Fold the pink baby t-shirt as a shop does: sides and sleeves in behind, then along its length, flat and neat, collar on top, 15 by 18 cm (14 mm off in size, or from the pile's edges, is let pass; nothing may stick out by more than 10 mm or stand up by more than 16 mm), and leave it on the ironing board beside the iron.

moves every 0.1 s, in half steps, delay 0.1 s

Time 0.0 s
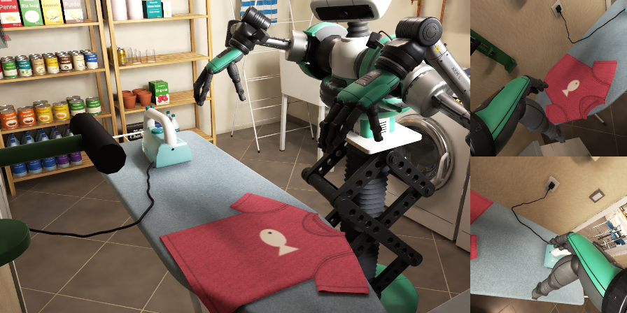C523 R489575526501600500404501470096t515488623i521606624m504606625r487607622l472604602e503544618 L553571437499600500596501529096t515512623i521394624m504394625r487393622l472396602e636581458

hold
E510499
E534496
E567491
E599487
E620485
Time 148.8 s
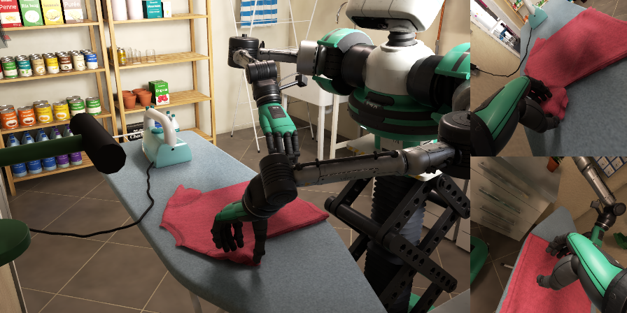C523 R526602481500600500533500406052t515513625i521580625m504580625r487581622l472583609e505553587 L502621421500600500558500419043t515482624i521425625m504424625r488424622l472421609e595566414

hold
hold
L500500500
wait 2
L500500500
L500504500
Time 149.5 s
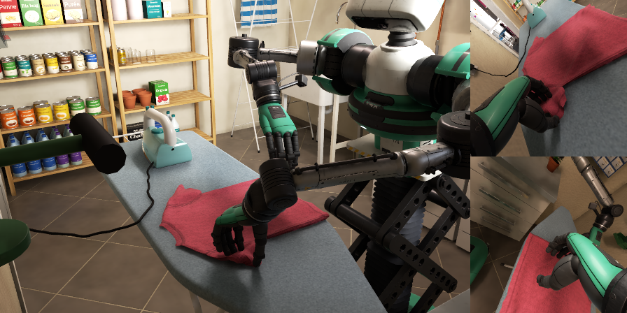C523 R526602481500600500533500406052t515513625i521580625m504580625r487581622l472583609e505553587 L502622421500600500558500419042t515482624i521425625m504424625r488424622l472422609e595566414

L500506500
L502506501
L502506501
hold
L500506500
L501508498i500499500
hold
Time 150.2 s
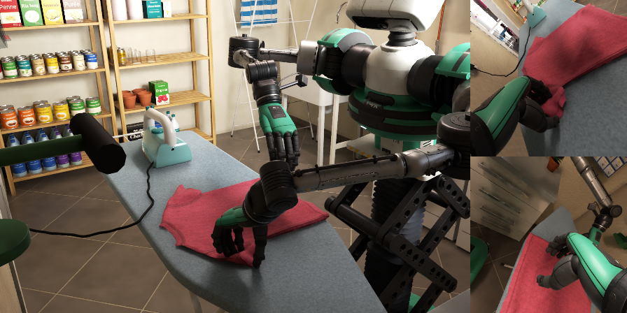C523 R527602481500600500533500406052t515513625i521580625m504580625r487581622l472583609e505553587 L502623421499600500558501419041t515482624i521426625m504425625r488424622l472422609e594567414

hold
Lm500500501
hold
Lt499500500
Lm501499501
Lt499499500m500501501r500502500l500501500
L502508501t500496499i500501500m500501500r500506500l500506500
Lt501490499i500504500m500502500
L500508500t502484497i500508499m500504499l500505500
L500508500t502482496i500510498m500506499r500502500
L502508501t501486496i500510498m500506499r500503500l500503500
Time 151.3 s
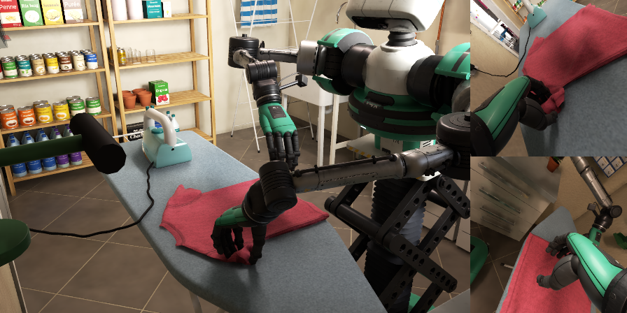C523 R526602481500600500533500406052t515513625i521580625m504580625r487581622l472583609e505553587 L501623422499600501558501419025t516469623i521429625m504428624r488430622l472429609e594567414

Li500508499m500506500r500504500l500504500
L501508498t500497500r500504500l500504500
L501508498t499500501m500503500r500504500l500504500
Lt499503502i500501500r500504500l500504500
Lt499505502m500502501
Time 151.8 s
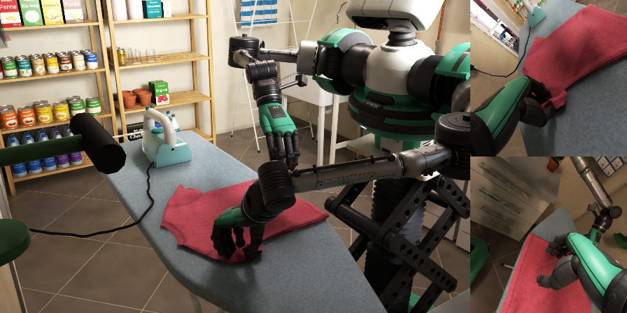C523 R527602481500600500533500406052t515513625i521580625m504580625r487581622l472583609e505553587 L501624422499600500558501419009t516459621i521438624m504434624r488436622l472434609e594567414

L501508498t499505502i500500501m500501501
Lt499510503i500496502m500498502r500497500l501497500
L503510500t500505502i500496501m500499501r500500499l500499500
R498500499 L502510501t500498500i500499500m500501500r500502500l500501500
Lt501489497i500502499m500502499
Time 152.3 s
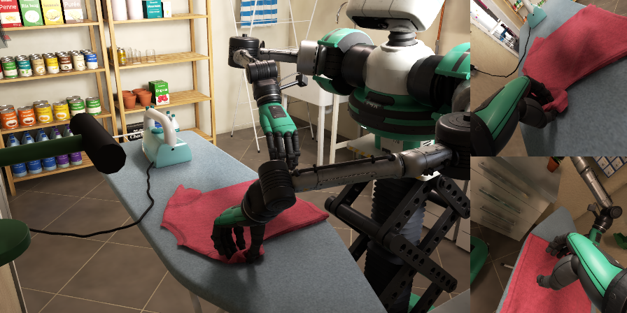C523 R527602481500600500533500406052t515513625i521580625m504580625r487581622l472583609e505553587 L501623422499600500558501419018t515469624i521437624m504434625r488437621l472435609e594567414

L499508502t501485495i500505499m500503499
Lt501485495i499506499m500504500l500501500
L502508501m500503500
Lm500503500r500501500l500501500
L500508500t501491496i500506498m500503499r500502500l500502500
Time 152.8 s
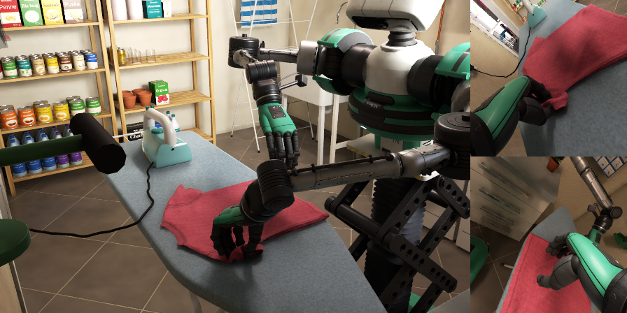C523 R526602481500600500533500406052t515513625i521580625m504580625r487581622l472583609e505553587 L501624423499600500558501419004t516457621i520440624m504438624r488439622l472437609e594567415

Lt501490496m500504499
L499508502
hold
L499508502
hold
L500508503
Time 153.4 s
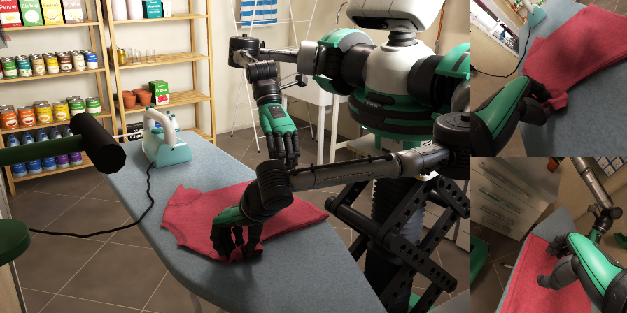C523 R527602481500600500533500406052t515513625i521580625m504580625r487581622l472583609e505553587 L500624423499600500558501419003t515458621i521441623m504439623r488441622l472439609e593567415

Ll500501500
L499508502
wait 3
L500500503
L499492504498502499500
L497484505i500506499r500501500
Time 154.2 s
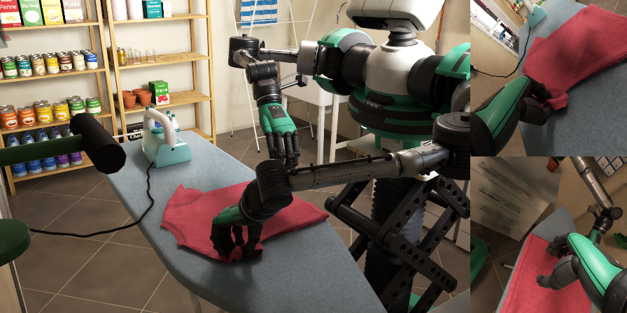C523 R526602481500600500533500406052t515513625i521580625m504580625r487581622l472583609e505553587 L500624424500600500558500419002t515458621i521441624m504440623r488441622l472440609e593567415

L495478507
L497476508t502489496
L497476508501500498500i499507498m501503500
L494476508l501501500
L492476511i499508497m500504499r500501500
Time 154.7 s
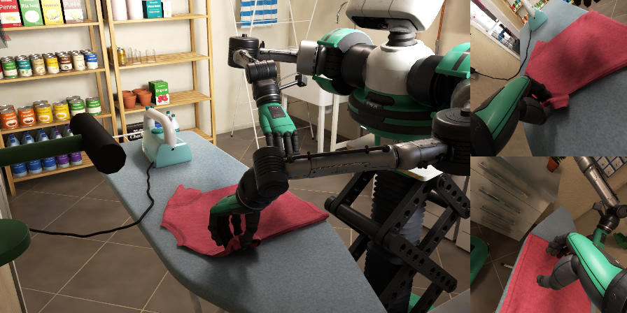C523 R526602481500600500533500406052t515513625i521580625m504580625r487581622l472583609e505553587 L499618425500600500558500418002t516457622i521440625m504439624r488442622l472440609e592565415

L491474516t501488495l500502500
L489474519
L489476519
L489480519
L489484519
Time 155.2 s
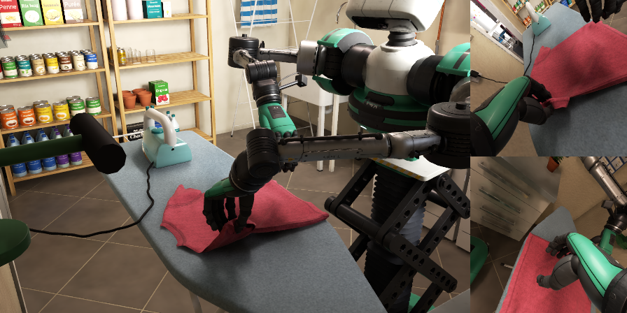C523 R526602481500600500533500406052t515513625i521580625m504580625r487581622l472583609e505553587 L497612429501600500558500418002t515457622i520441624m504440624r488443622l472442609e590562417

L489488519
L490488517
L490488517
L489490519e490488507
L489492519
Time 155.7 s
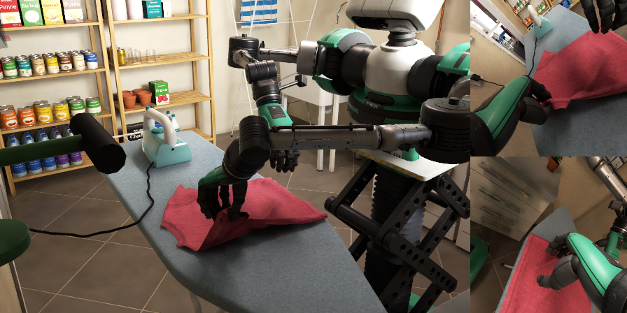C523 R526602481500600500533500406052t515513625i521580625m504580625r487581622l472583609e505553587 L494608434501600500558499418002t515457622i520441624m504440624r488443622l472442609e587561418

L489494519
L490496517
L495498511
hold
hold
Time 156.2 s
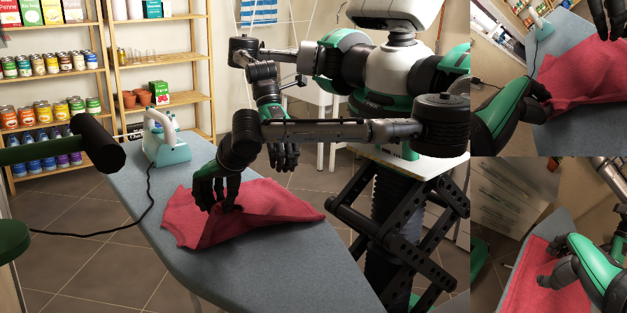C523 R526602481500600500533500406052t515513625i521580625m504580625r487581622l472583609e505553587 L491607439501600500558499418002t515457622i520441624m504440624r488443622l472442609e585560420

hold
R512506476506498502500
R525512451512496504500
R529516442514496505500e494486415
R525518444513496506500e500486421
R522518452513494506500e504488425
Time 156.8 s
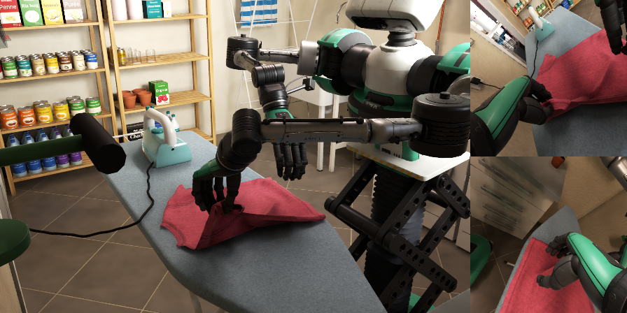C523 R530604473498600508535508407052t515513625i521580625m504580625r487581622l472583609e504552574 L491607439501600500558500418002t515457622i520441624m504440624r488443622l472442609e585560420

R520518458511496505500
R518520461511496505500
R513524465511496505500
R509524467513496506500
R506526470513496506500
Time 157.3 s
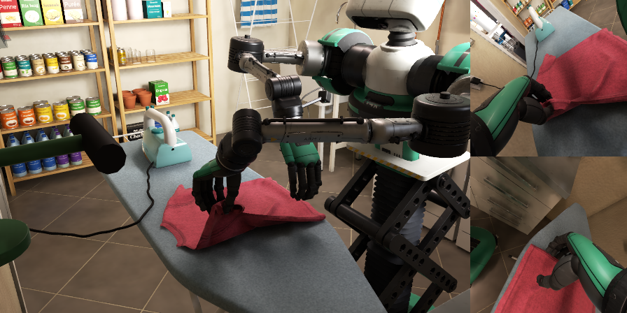C523 R535610462493598519539520410052t515513625i521580625m504580625r487581622l472583609e506550556 L491607439501600500558500418002t515457622i520441624m504440624r488443622l472442609e585560420

R505528472513496506500
R501528474513496506500
R499528480510498507500
R499526487507498505500
R499522494
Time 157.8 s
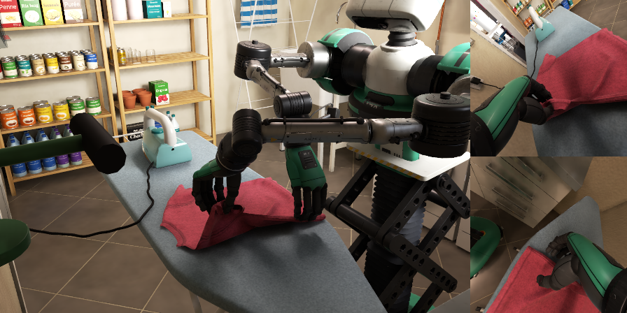C523 R536617455486594530540533415052t515513625i521580625m504580625r487581622l472583609e511552542 L491607439501600500558500418002t515457622i520441624m504440624r488443622l472442609e585559420

R499518502e500500500
R498514506
R497510505
R497506508
R496502512
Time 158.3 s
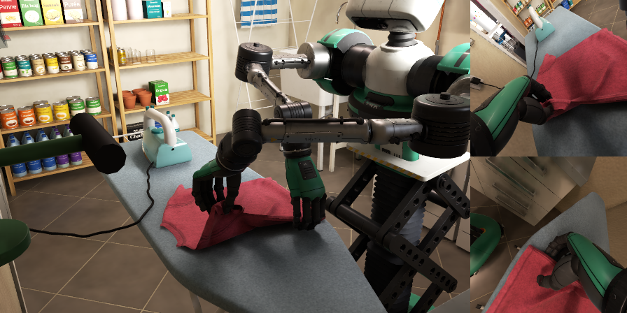C523 R535622455485594531540534415052t515513625i521580625m504580625r487581622l472583609e511553541 L491607439501600500558500418002t515457622i520441624m504440624r488443622l472442609e585560420

R494500518
R495500521
R499500519
R501500516
R505500511
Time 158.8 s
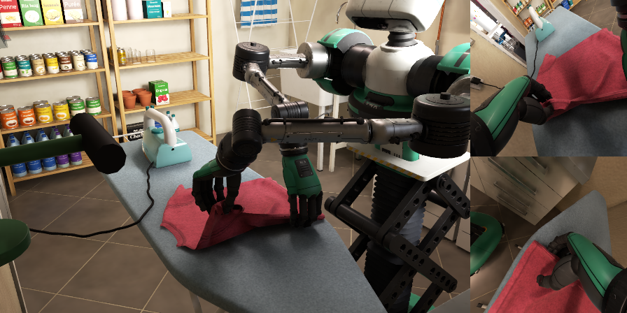C523 R534622460485594531540534415052t515513625i521580625m504580625r487581622l472583609e509553545 L491607439501600500558500418002t515457622i520441624m504440624r488443622l472442609e585560420

R506500509
R509500509
R511500508
R514500508
R514500508
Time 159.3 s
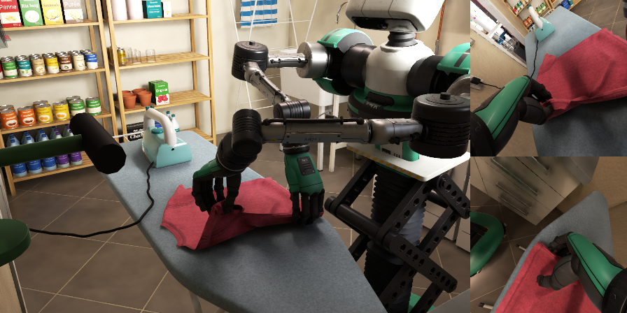C523 R536622462485594531540534415052t515513625i521580625m504580625r487581622l472583609e508553547 L491607439501600500558500418002t515457622i520441624m504440624r488443622l472442609e585560420

R508500506
hold
Ri501501500
hold
hold
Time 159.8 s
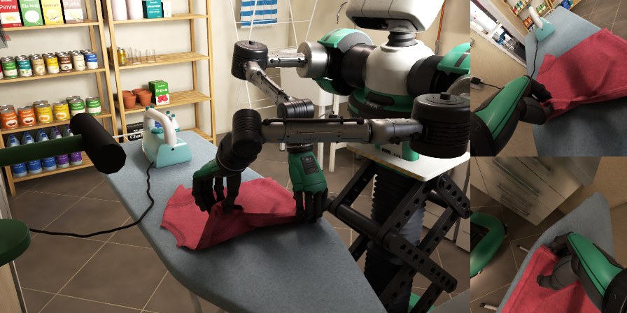C523 R538622463485594531540534415052t515513625i521580625m504580625r487581622l472583609e508553547 L491607439501600500558500418002t515457622i520441624m504440624r488443622l472442609e585560420

Ri500501500
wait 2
R501500498498500499500t500503500i500498500m500498500r500497500l500497500
R501500498497500498500t500504499m500499500r500493500l500493500
R501502498497500498500t500510499i500495500m500497500
R501502498497500498500t500512498i499493499m500496499r500495500l500495500
R501502498496500499500t499500500i500498500m500498500r500498500l500498500
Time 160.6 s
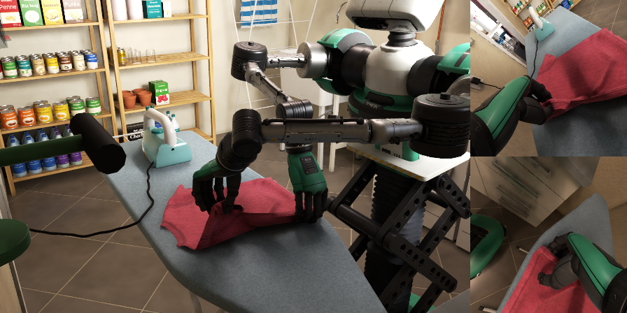C523 R538623463487595529541532415042t515520624i521576625m504578625r487575622l472577609e508554548 L491607439501600500558500418002t515457622i520441624m504440624r488443622l472442609e585560420

R502502497496500499500t500501500i500496500m500495500r500496500l500496500
R502502497497500498500t500500501i500497501
R501502498497500498500i500496500m500495500r500495500l500495500
R501502498497500498500t500503500i500495500m500495500
R501502498496500499500t500504500i500495500m500495500r500495500l501495500
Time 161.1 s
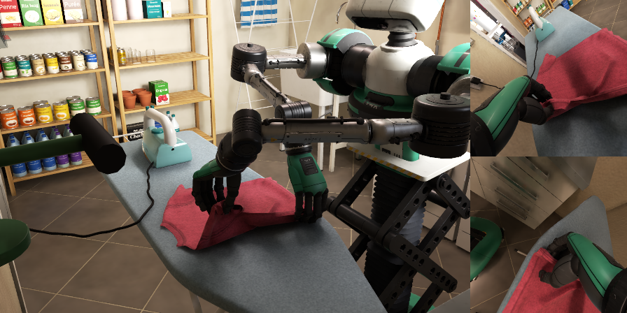C523 R538623462488596526541528413032t515523624i521570625m504571625r487569622l472571609e508555549 L491607439501600500558500418002t515457622i520441624m504440624r488443622l472442609e585560420

R501500498496500499500t500504500i500495500m500495500
R501500498497500498500t500504500i500495500m500495500r500495500l500495500
R502502497497500498500t500504500i500496500m500495500r500497500l500497500
R501502496496500499500t500504500i500495500m500495500r500495500l500496500
R502500497496500499500t500504500m500496500r500497500l500497500
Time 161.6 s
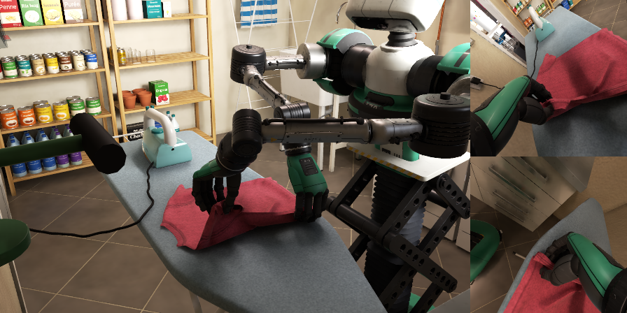C523 R539624461490597522542525413019t515529624i521563625m504563625r487563622l472565609e507556550 L491607439501600500558500418002t515457622i520441624m504440624r488443622l472442609e585560420

R503500495497500498500t500504500i500495500m500495500r500495500l500495500
R503502495497500498500t500504500
R503502495497500498500t500504500i500495500m500495500r500495500l500495500
R502500497495500497500t500504500i500494500m500495500r500494500l500495500
R502500497t500504500i500494500m500495500r500494500l500494500
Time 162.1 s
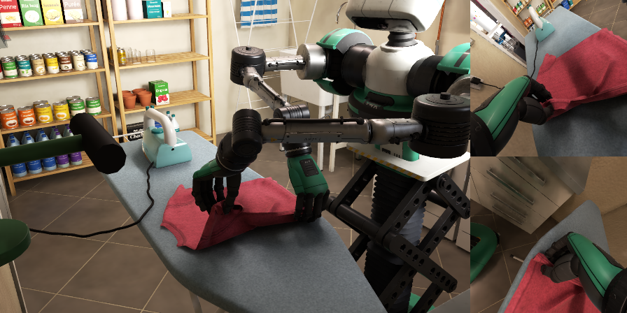C523 R539625459491598519542521412006t515535624i521556626m504556625r487556622l472558609e507557550 L491607439501600500558500418002t515457622i520441624m504440624r488443622l472442609e585560420

R501500498497500500500t500504500i500494499m500495500r500494500l500494500e500494500
Rt500505500i500494498m500495500r500494500l500494500
Rt500506500m500495500
Rm500495500
Rt501511496i499494498m500497498
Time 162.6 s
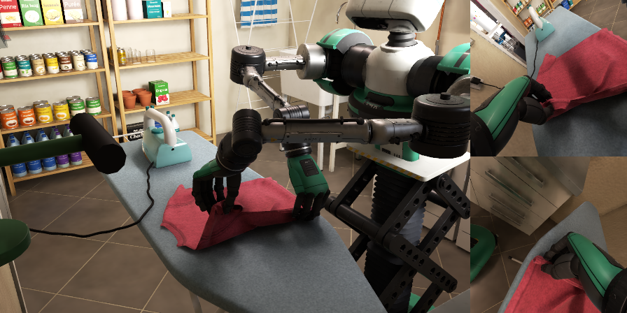C523 R539625459492598517542519411000t515537626i522551625m504550627r487547622l472550610e507557551 L491607439501600500558500418002t515457622i520441624m504440624r488443622l472442609e585560420

Rt502519493i499490497m500494497
Rt503525490i498487495m500493496
Ri498487495
Rm501493496
hold
hold
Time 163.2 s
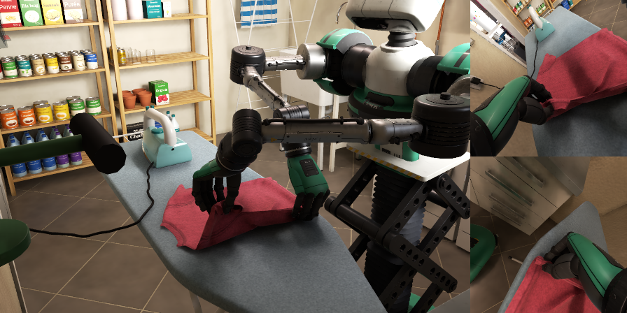C523 R539625459492598517542519411000t514539625i521550626m503549626r487547622l472549609e507557551 L491607439501600500558500418002t515457622i520441624m504440624r488443622l472442609e585560420

hold
R500494503497500498500
R499488504495500497500
R497486505492500497500
R495486507491500496500
R497488508491500496500
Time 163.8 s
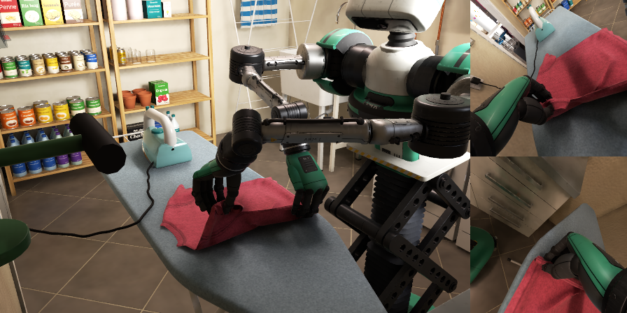C523 R539623460493599514542516411000t514539625i521550626m503549626r487547622l472549609e506557553 L491607439501600500558500418002t515457622i520441624m504440624r488443622l472442609e585560420

R496488509489500495500
R495488511489500495500
R494488513487500494500i499487495
R494490515486500492500
R491490516486500492500
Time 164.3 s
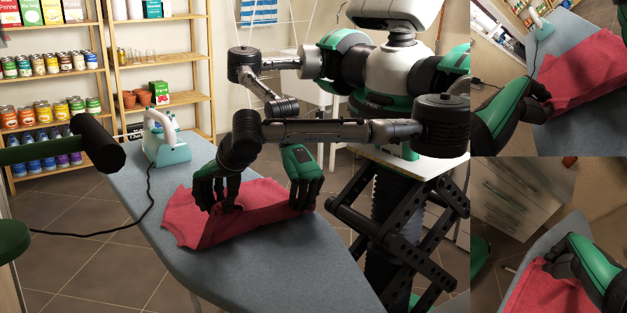C523 R538620462498600504543504410000t514539625i522550625m503549626r487547622l472549609e504559562 L491607439501600500558500418002t515457622i520441624m504440624r488443622l472442609e585560420

R491492516483500493500m501492496
R493492517483500493500t503524491
R495496511
R498498503
hold
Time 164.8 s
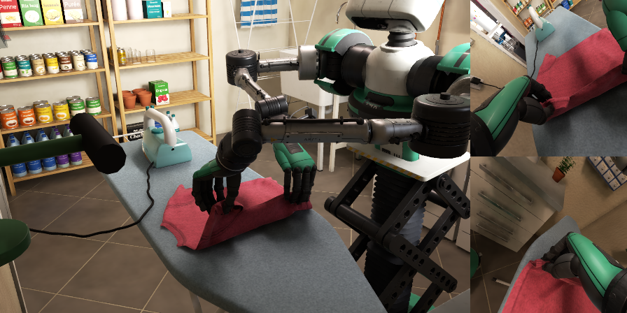C523 R536618465504599491543490410000t514540625i524549625m503550626r487547622l472549609e503562572 L491607439501600500558500418002t515457622i520441624m504440624r488443622l472442609e585560420

hold
hold
hold
hold
R499500504495500497500 L496500509497500500500
R497500508491500496500 L491502516
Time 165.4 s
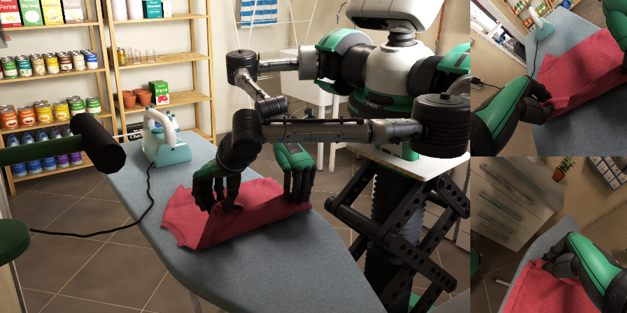C523 R536618465505599490543489410000t514540625i524549625m503550626r487547622l472549609e503562572 L491607439501600500558499418002t515457622i520441624m504440624r488443622l472442609e585560420

R495500511491500496500 L489502519497500498500
R495500511491500496500 L490504517
R496502509491500496500 L490504517497500498500
R494502508492500497500 L491506516
R497502508493498495500 L492506519496500499500
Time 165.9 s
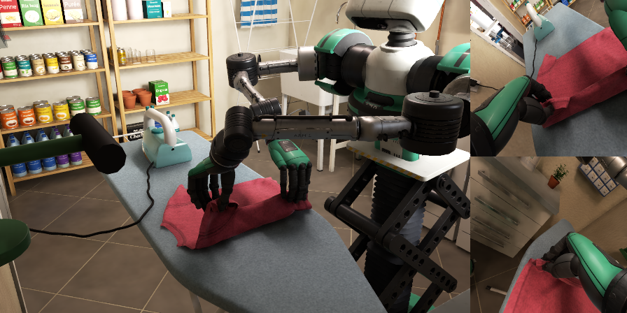C523 R535618467509598482542480411000t514540625i524549625m503550626r487547622l472549609e504566579 L488608443502600497558496418002t515457622i520441624m504440624r488443622l472442609e582560423

R497502508493500495500 L493508517
R497502508491500496500 L491508516496500499500
R495504507491500496500 L491508516497498498500
R495504507492500497500e503506517 L491508516497500498500
R497504508492500497500 L491508516497500498500
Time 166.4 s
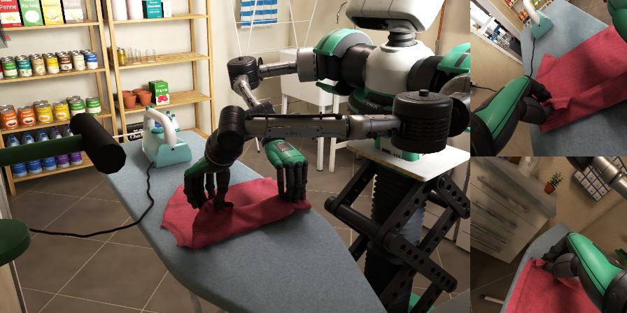C523 R534619469512596475541472413000t514540625i524549625m503550626r487547622l472549609e505570584 L486611448504600494558493419002t515457622i520441624m504440624r488443622l472442609e579560426

R497504508492500497500 L492510514495500497500
R498504506492500497500 L492512514494500498500
R498506506493500495500 L492514514496500499500
R497506505492500494500 L492516514497500498500t502488495
R497506505491500496500 L492516514495500497500
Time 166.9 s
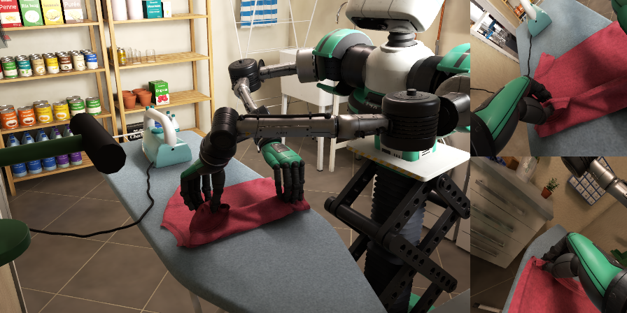C523 R533620470516594468540465415000t514540625i524549625m503550626r487547622l472549609e506572588 L484614451506599490558488419002t515457622i520441624m504440624r488443622l472442609e575560430

R498508506492500497500 L494516513493500495500e486496520
R498508506494500498500 L494518513495500497500e486496520
R498506503494500498500 L494516513495500497500
R499504502 L497512508
R500502503498500499500
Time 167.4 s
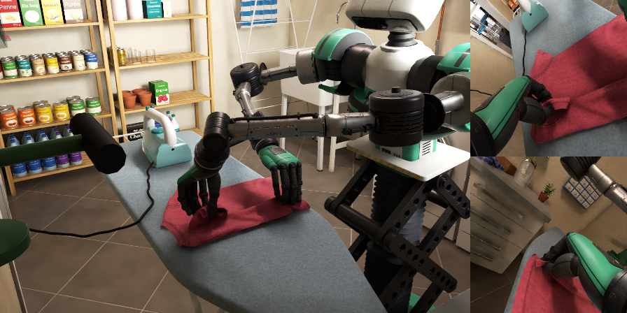C523 R532622471518591462539458418000t514540625i524549625m503550626r487547622l472549609e508576591 L482619455510598486557482420002t515457622i520441624m504440624r488443622l472442609e571560435

R500500500
hold
hold
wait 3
L500498503
L498500506502500501500t502489496i500507498
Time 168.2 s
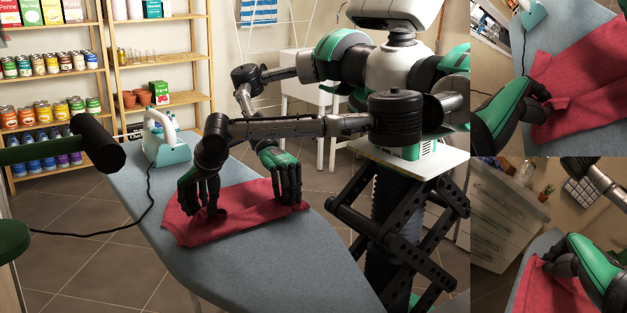C523 R532622471518591462539458418000t514540625i524549625m503550626r487547622l472549609e508577592 L482619455510598485557482420002t515457622i520441624m504440624r488443622l472442609e571561435

L495500507t501492497i500506498
L495500507502500501500t501493498i500505499m500502500
L495500507502500501500t501497499i500504499r500499500l500498500
L497500508503500502500t500505501i500499500m500499500r500496500l500495500
L496498509t500511502i500496501m500497501r500493500l500493500
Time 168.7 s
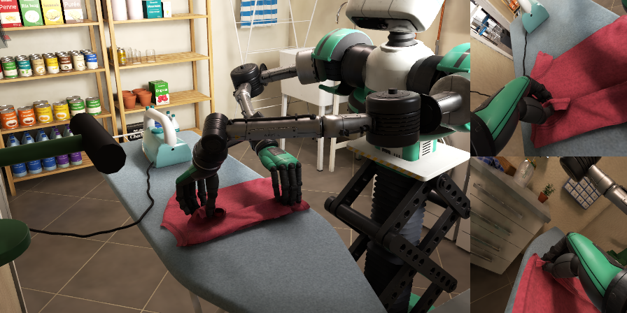C523 R532622471518591462539458418000t514540625i524549625m503550626r487547622l472549609e508577592 L481619457509599487557484420003t515458623i521441625m504440625r488443622l472441609e571561436

L494498508503500502500i500497501m500498501r500496500l500495500
L494498508t500511501i500494500m500495500r500494500l500494500
L495498511503500502500t500504500i500499500m500498500r500498500l500498500
L494498513503500502500t500506500i500494500m500494500r500494500l500494500
L495496511505500503500t500502500i500498500m500498500r500498500l500498500
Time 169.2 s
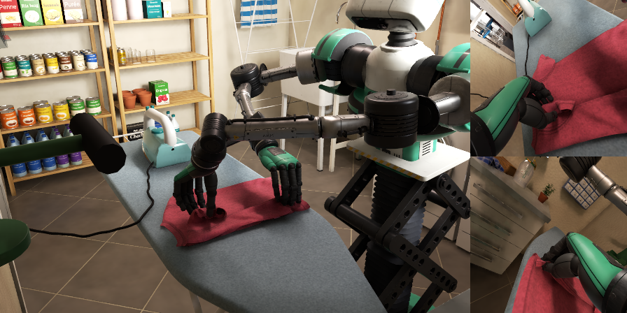C523 R532622471518591462539458418000t514540625i524549625m503550626r487547622l472549609e508577592 L479619459507599490558488419021t515471624i521435625m504435625r488435622l472433609e570562437

L496494509505500503500t500506500i500494500m500494500r500494500l500494500
L497492505503500502500t500502500i500498500m500498500r500498500l500498500
L498490503503498502500t500505500i500495500m500495500r500495500l501495500
L500486503t500502500i500498500m500498500r500498500l501498500
L500480503503496502500t500505500i500496500m500496500r500496500l500496500
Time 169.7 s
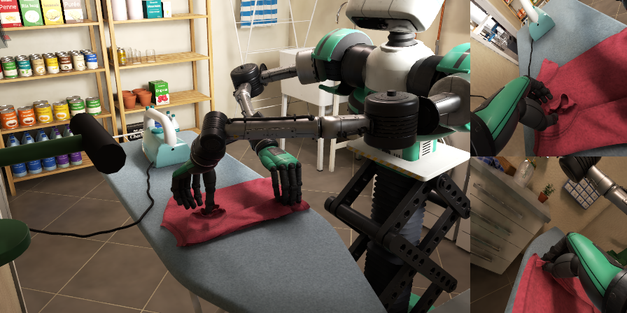C523 R532622471518591462539458418000t513540625i524549625m503550626r487547622l472549609e508577592 L478617461505600493558492419033t515477624i521429625m504429625r488428622l472426609e570562437

L502474504503494502500t500502500i500498500m501498500r500498500l500498500
L503472502502492501500t500503500i500497500m501497500r500497500l500497500
L503472500502492501500
L504474498503492502500m500499500
L507474493503490502500
